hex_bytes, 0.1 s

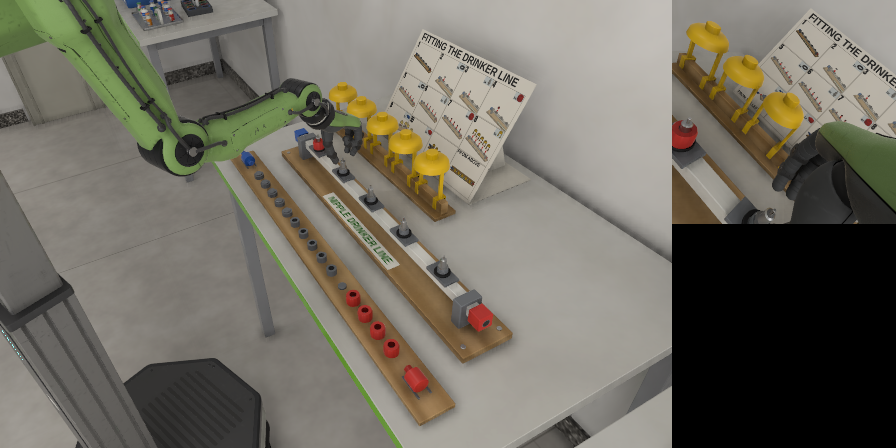R -27 655 1057, 4 100 4, 73 -6 68, 31, tips 15 24 124, 24 69 125, 6 70 125, -10 40 65. Base. Camera 786, -4 63 77, 100 7 0

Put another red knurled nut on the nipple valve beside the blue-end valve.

7A679779D8197F683FAF1800800800800800800800800800800800800800800800
